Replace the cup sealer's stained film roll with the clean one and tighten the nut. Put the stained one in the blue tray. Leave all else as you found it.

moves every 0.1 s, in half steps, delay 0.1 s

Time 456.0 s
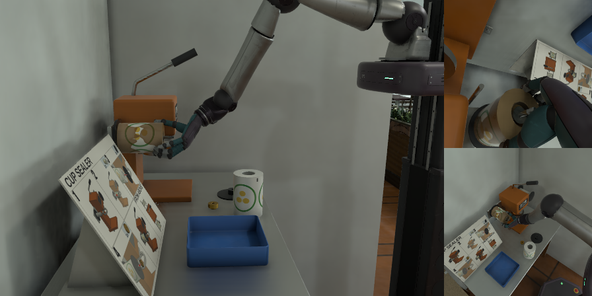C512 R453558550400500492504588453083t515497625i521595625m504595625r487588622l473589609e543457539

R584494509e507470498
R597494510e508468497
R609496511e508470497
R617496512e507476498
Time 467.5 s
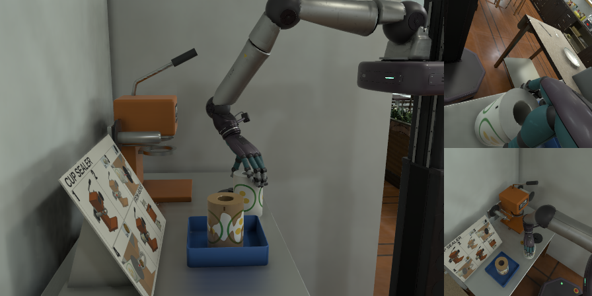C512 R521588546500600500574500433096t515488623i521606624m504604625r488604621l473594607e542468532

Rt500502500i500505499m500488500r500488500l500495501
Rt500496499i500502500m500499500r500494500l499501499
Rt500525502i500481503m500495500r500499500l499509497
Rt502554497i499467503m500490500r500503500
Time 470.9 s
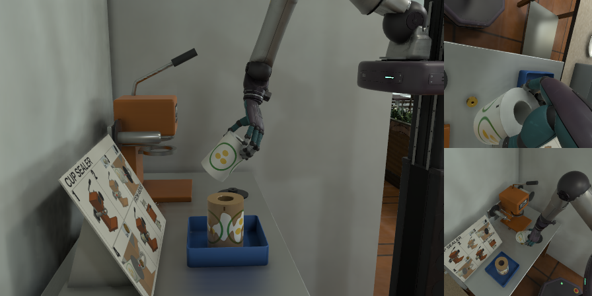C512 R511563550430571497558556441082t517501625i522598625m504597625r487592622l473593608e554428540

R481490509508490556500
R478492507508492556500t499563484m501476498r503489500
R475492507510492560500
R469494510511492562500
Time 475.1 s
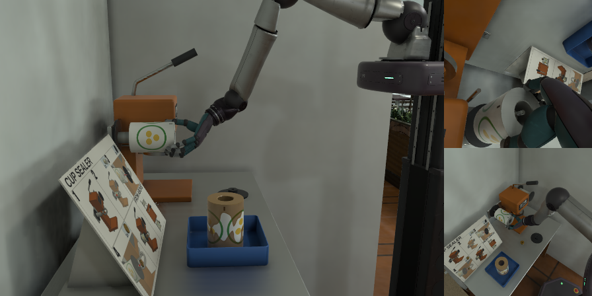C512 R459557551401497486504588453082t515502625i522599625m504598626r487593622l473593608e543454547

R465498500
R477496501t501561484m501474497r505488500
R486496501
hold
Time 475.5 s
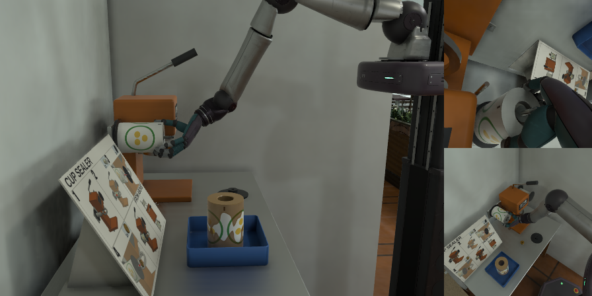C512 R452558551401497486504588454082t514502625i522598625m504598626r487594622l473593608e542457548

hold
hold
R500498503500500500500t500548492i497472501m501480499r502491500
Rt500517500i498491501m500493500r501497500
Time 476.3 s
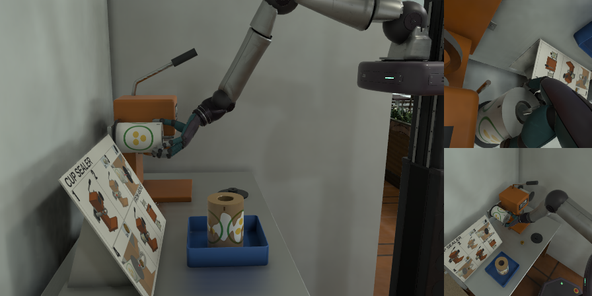C512 R451557551401497486504588454089t514499624i522604624m504602625r487597622l473594607e542457548

R513500504t501483495i499512495m500517493r501518495
R524500503i499509495m500509496r500513496
R547500502t501496498i500501500m500499501r500504499
R568498503499502499500i500497501r499499501
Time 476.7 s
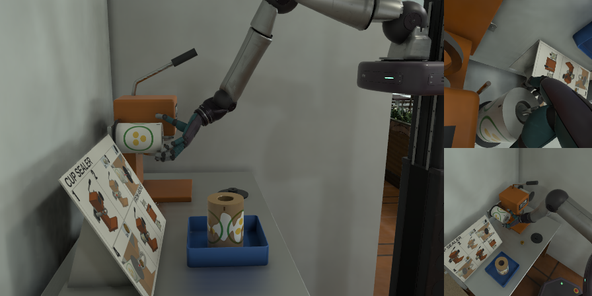C512 R452557552401497486504588454096t515482620i521616619m504616620r488614617l473604602e542456548

R592498506497502494500i500496502
R608502510491506489500i500497501
R614506515485510478500
R613512522479516467500e517452526
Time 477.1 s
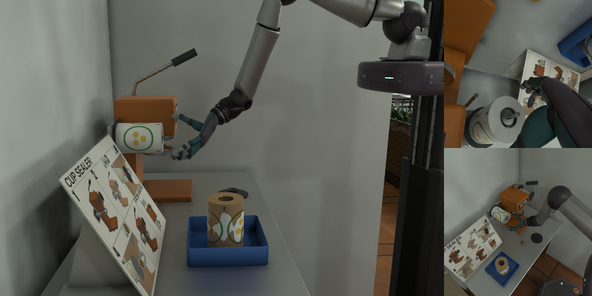C512 R467558553401501489506587451096t515482620i521612620m504613622r487613619l473604602e544451547

R605518531471522457500e519452539
R595524541465528449500e519458550
R586532549462534444500e517470556
R580538555462536441500
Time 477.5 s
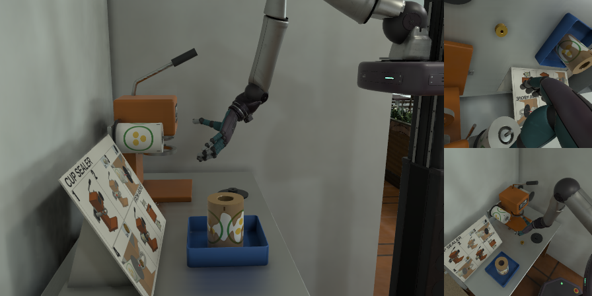C512 R483562558403523499519575436096t515482620i521612621m504613622r487613619l473604602e547443552

R573542562463538439500
R566546567463538439500
R557548568465538438500
R550550567466540439500
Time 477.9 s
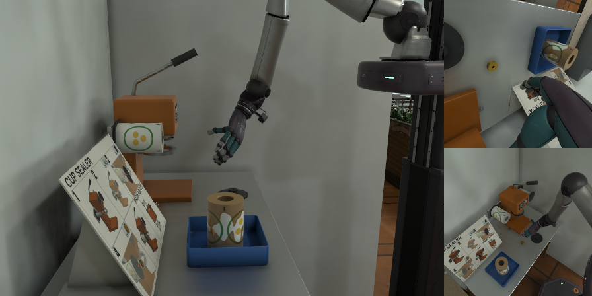C512 R495570569417555510525552418096t515482620i521612621m504613622r487613619l473604602e549441562

R544552562468540438500
R539552558469542436500
R533554555470540435500
R526556551470540435500
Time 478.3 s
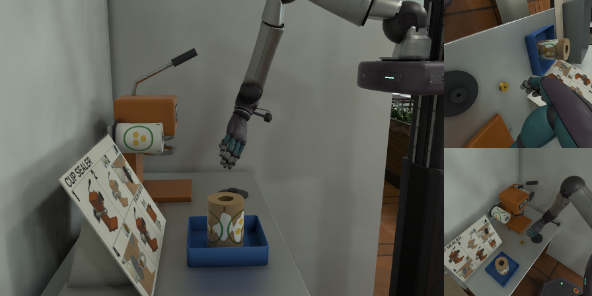C512 R503580579444582513520528406096t515482620i521612621m504613622r487613619l473604602e547448566

R520560543472538436500
R518562533473536437500
R512558525478532444500
R508550518481526453500
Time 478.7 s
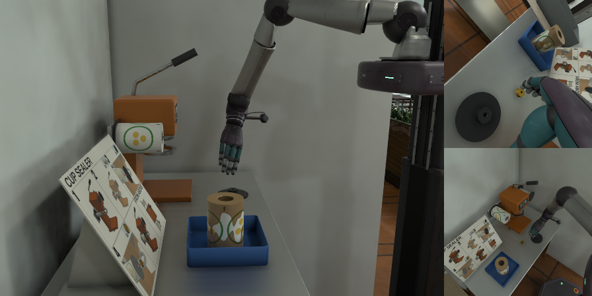C512 R507590586479598506506508400096t515482620i521612621m504613622r487613619l473604602e544463569

R503538511487520467500
R503526506493512478500
R504514501497506489500
R503506500
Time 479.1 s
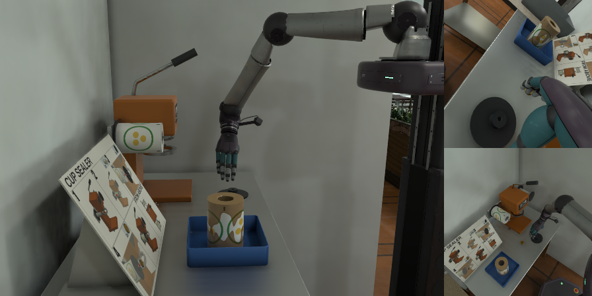C512 R508597587499600501496501400096t515482620i521612621m504613622r487613619l473604602e544478572

R503502500499502499500
hold
hold
R501498499
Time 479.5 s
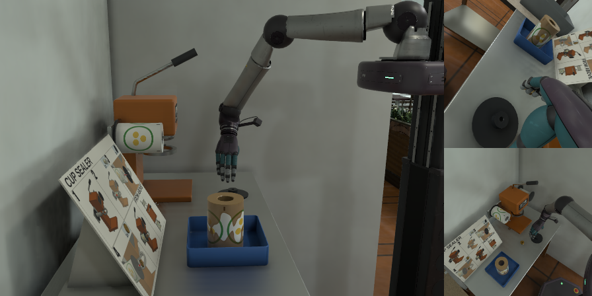C512 R508597588500600500495500400096t515482620i521612621m504613622r487613619l473604602e544480572

hold
hold
R500498497
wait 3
Rt500501501i501498502m501499501r500492502l499501499
Rt500503502i502496503m502497502r500463499l500482506
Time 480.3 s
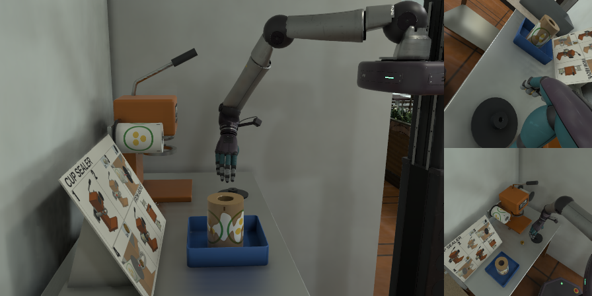C512 R508597587500600500495500400096t515482620i521612621m504613622r487613619l473604602e544480572

Rt500505503i502494503m502495503r502434476l504449497
Ri502495502m502495502r503439450l506437470
Rr504466454l505457454
Rr502492473l503486464
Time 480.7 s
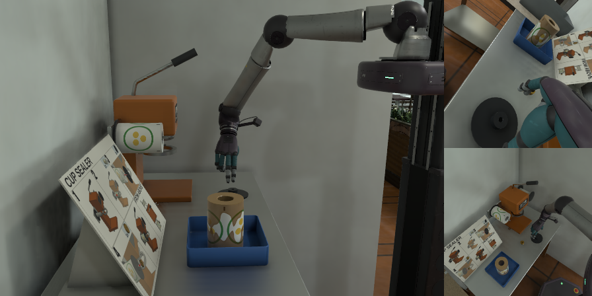C512 R508597587500600500495500400096t515486623i524606624m506608625r490542585l477543588e544480572

Rr500499493l501500482
Rr500500495
R503504500t500512501i500484501m500487500
R506514500
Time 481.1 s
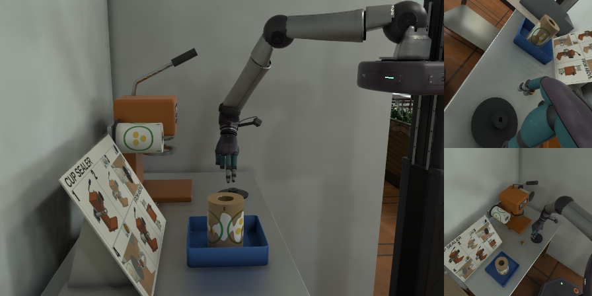C512 R508597587500600500495500400096t515487623i524606624m507607625r490540568l479539560e544479572

R507532501t500514501i500486500m500487500
R510552501i500488500m500487500
R510562501i500494500m500488500
R510558498i500494500m500488500
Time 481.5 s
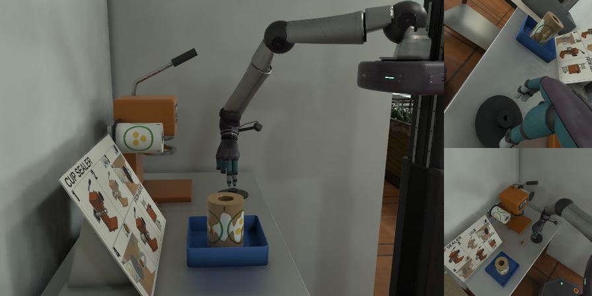C512 R509603587500600500495500400068t515504627i524585625m506588625r490540567l479539560e545484573

R506546497t500502498i500495500m500495500
R503532497t500509499i500496500m500497500
R501520499t500505500m500498500r500500499
Rt501524498i499487499m500487498r500500497l500500498
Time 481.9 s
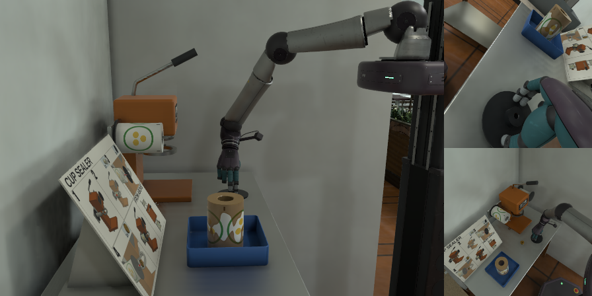C512 R510611587500600500495500400056t515509624i524580625m506580625r490540567l479539560e546492574

Rt500504500i500498500m500498500r500500499l500500499
Rt501524496i499490499m500491498r500501498l500500498
Rt499493500i500507500m500507501r500501501l500500501
hold
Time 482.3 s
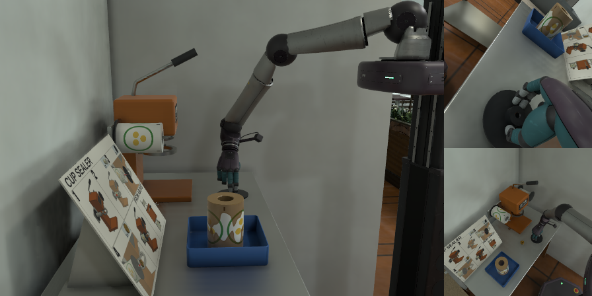C512 R510611587500600500495500400031t516526623i523572625m506572624r490540565l479539558e547493575

Rt499486502
Rt500494501
Rt500507500i500494500m500494500
Rt500515500i500489501m500488501
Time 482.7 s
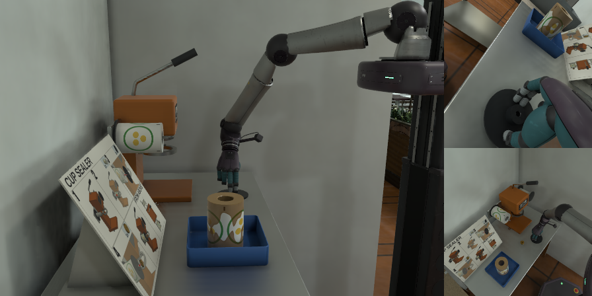C512 R510611587500600500495500400050t515514625i523579625m506579625r490541566l479539560e547493575

Ri500489501
Rt500503500i500499500m500499500
Rt501511496i500496498m500496497r500500498l500500499
Rt502524492i499490497m499489495r500500497l501500497
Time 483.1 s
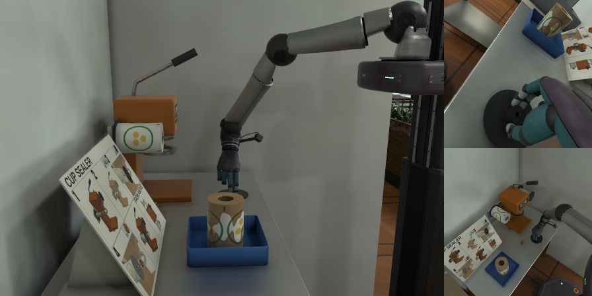C512 R510611587500600500495500400031t515525625i523570625m507571626r490541566l479539560e547493575

Rt503531488i498485496m499485494
Rt502525491i498488497m499486495r500500497
Rt502520493i499489497m500487496r500500497l501500498
R501492499l501500498
R501482499r500500497l500500498
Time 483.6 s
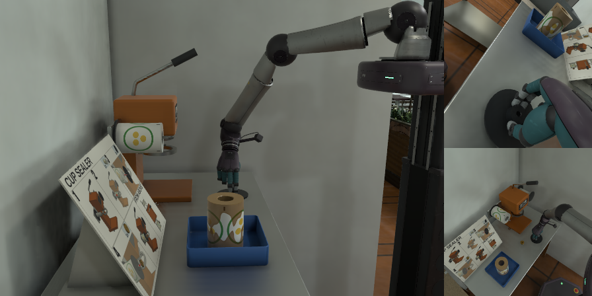C512 R510611587500600500495500400025t515529623i523568625m506570625r490540562l479539556e547493575

R501468499500498506500l500500498
R500456497500498511500
R497442492501496523500r500501497l500501498
R495430485499494534500
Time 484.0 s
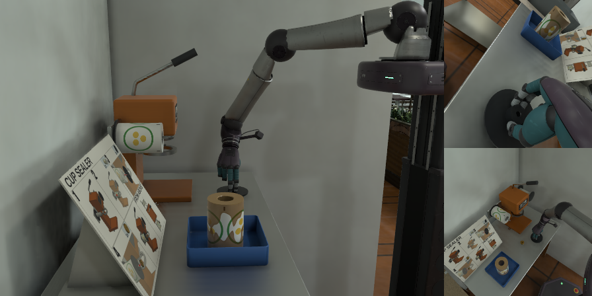C512 R509608587498600500495500400025t515528623i524568625m506570625r490540559l479539554e546488574

R492420473499492548500t502524492i498488497m499486495l500501498
R487414464500490559500t502528490i498486496m499484494r499501499l500501499e508384521
R481412453501488569500t503531488i498485496m499483494l500501499e517390529
R475412444503486573500r499501499l500501499e524400533
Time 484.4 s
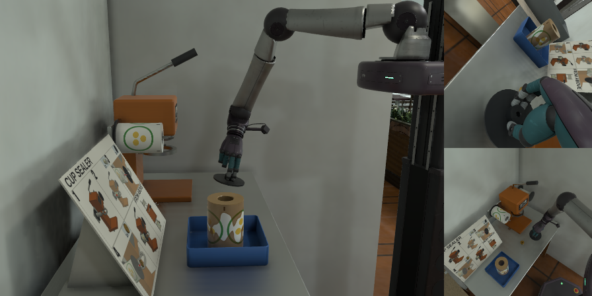C512 R507596584474597499499499400025t515528624i523567625m506569625r490541557l478541552e545472574

R469414436505484575500m500483493r500502499e525420531
R462414429506484576500i498485495
R454418425508484578500t502529488i498486495m500484493
R447422422509484576500t502528489i498487496m500484494
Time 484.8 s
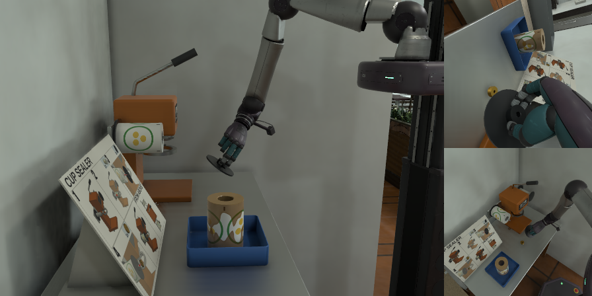C512 R500581574437578497507502400024t515529624i524567625m506569625r490543556l478542551e549457579

R442426422510486577500t502527490m500485494
R440430423513488577500
R439436430515490576500
R438446440513492572500t502526490i498488496
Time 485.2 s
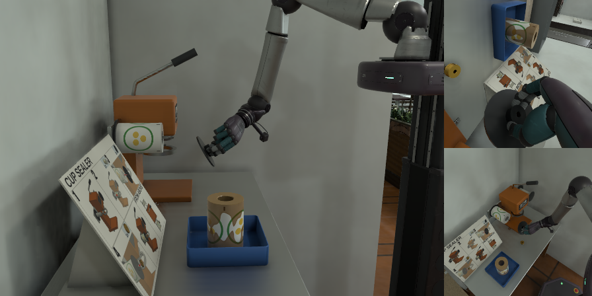C512 R490568561411545494513511401025t515528624i523567625m506569625r490543556l478542551e550453582

R439458454513496563500m500486495
R439470466509498552500i499488497
R445480477507498536500
R455488483505498524500
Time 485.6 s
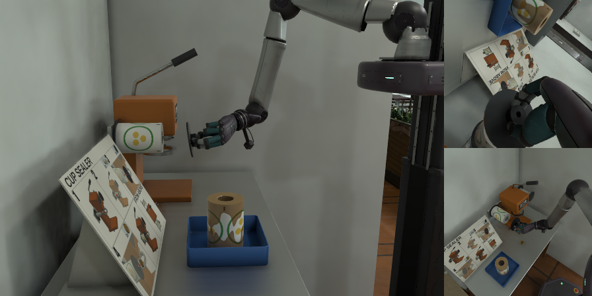C512 R479559553401511493510522403025t515528624i523567625m506569625r490543556l478542551e549459581

R468494490
R479496497t501524491
R489498498500500503500
Rt501522492i498489497m499487495
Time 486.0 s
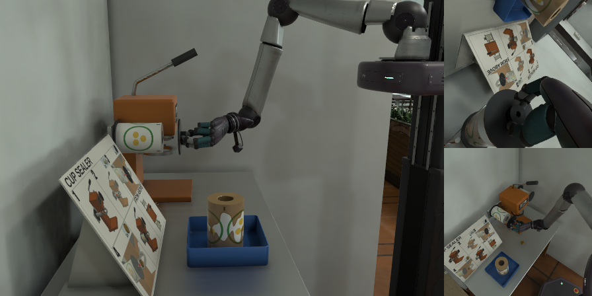C512 R473558550400501492508525404025t515528624i524567625m507569625r490543556l478542551e548463580

Rt501522493i498490497
hold
hold
hold
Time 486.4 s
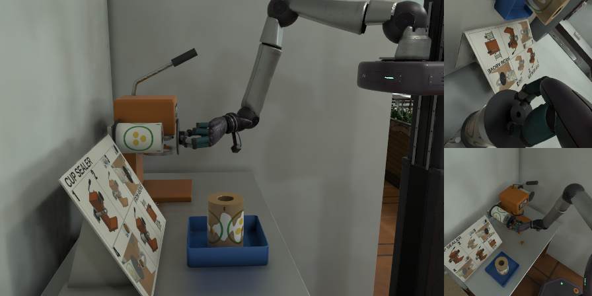C512 R472558550400500492508525403025t515528624i524567625m506569625r490543556l478542551e548463580

Rt502525491i498489497m500487495
R504498501t503527490i498488496m500486494
Rt503528490m500485494
Rt503530489i498486496m500484494
Rt503531488
Rt503530488m499484494
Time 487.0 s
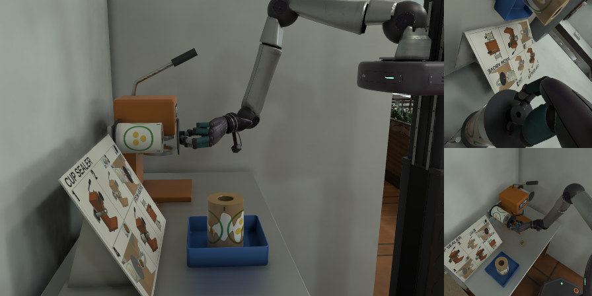C512 R472558551400500492508525403025t515528624i523567625m507569625r490543556l478542551e548463580

Rt503529489i498487496
Rt503527490i498488496m499485494
R500500500t502525491m500486495
R497500503t502524491i499489496
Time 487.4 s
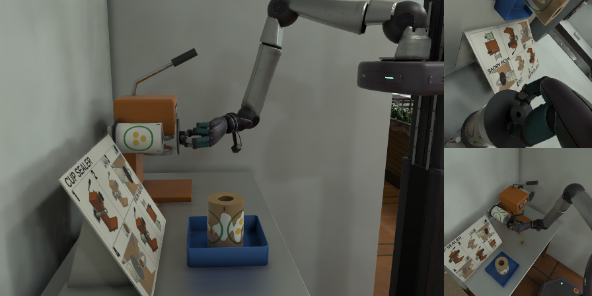C512 R472558551400500492508525403025t515528624i523567625m506569625r490543556l478542551e548463580

R496502504t502524492i499489497m500487495
R495502506499498501500
R492502506t503525491m499486495
R490500505
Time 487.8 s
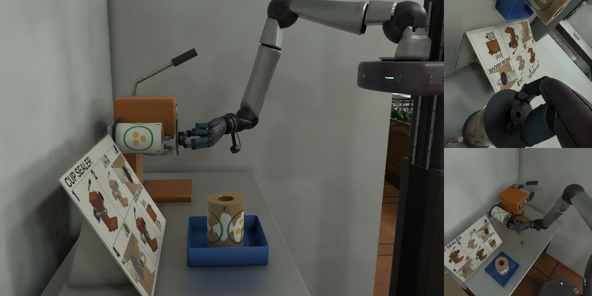C512 R471558551400500491508525403025t515528624i524567625m507569625r490543556l478542551e547464580

R487498502
R487498499
R489498498
hold
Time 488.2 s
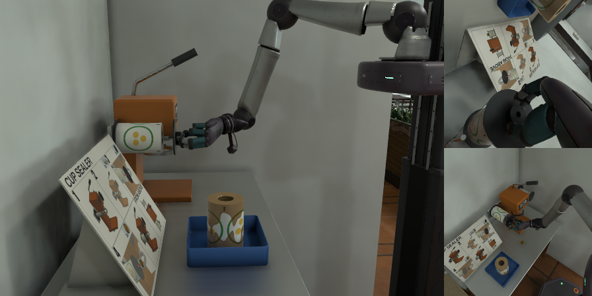C512 R469558552400499491509524403025t515528624i524567625m506569625r490543556l478542551e547465580

hold
hold
hold
R494498500
R487498499
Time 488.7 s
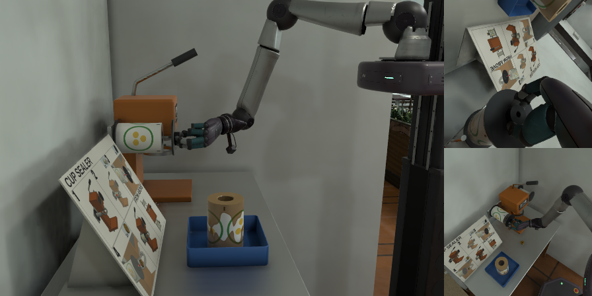C512 R468558551400499491509524403025t515528624i524567625m506569625r490543556l478542551e547466579

R477498501
R472498501
R470498500
R472498501t502525491i498488496e500510500
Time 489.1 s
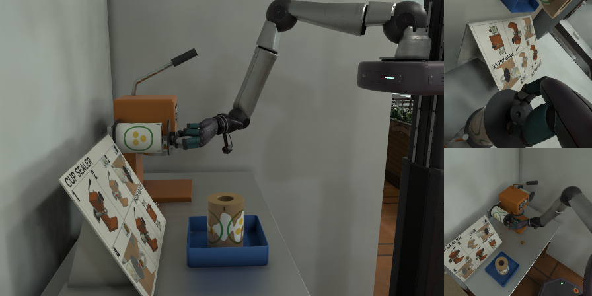C512 R464558551400499491509524403025t515528624i524567625m506569625r490543556l478542551e547467578

R477498501
R485498502
R490498502
Rt502526490i498487496m500485494
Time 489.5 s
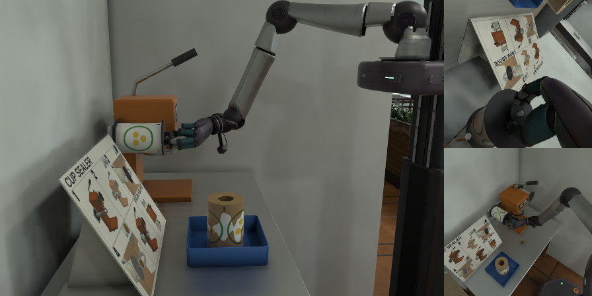C512 R460558551400499491509525403025t515529624i524567625m506570625r490543556l478542551e546468578

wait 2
R500498503t501514496i499493498m499492497
R501498501t501500500i499500500m499500500
R503498503t500498500i500502500m500502500
R504498501t500496500i500504500m500503500
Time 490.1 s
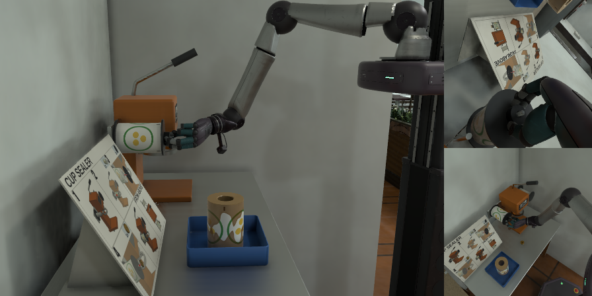C512 R460559551400500491509524403026t514528624i524568625m506571625r490543556l478542551e546469578

R513498501t500488500i500510500m500509500r500499502l500499501
R521498501t500485500i500515500m500513499r500496504l501497503
R535498500501500499500i500510501m500510500r500499505l501498505
R547498502500500494500t501494500i500503500m500502500r500499503
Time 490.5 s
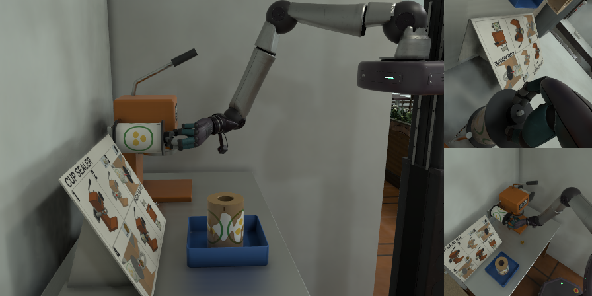C512 R461559551400499491509524403046t514518624i524578625m506580625r490542558l478540552e546468579

R558502505498498485500i500499500r500501505l500500502
R565508509496498475500l500501503
R567516510494498459500
R564524513493500445500r500500502l500500503
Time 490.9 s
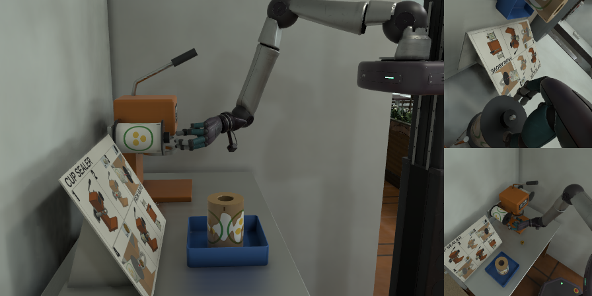C512 R470559552401506490511523403055t515512624i524581625m506582625r490541563l478539556e547463580

R560534512491502432500
R557544509493504425500r500499501
R551554506492508422500r500499501
R546560507494510421500
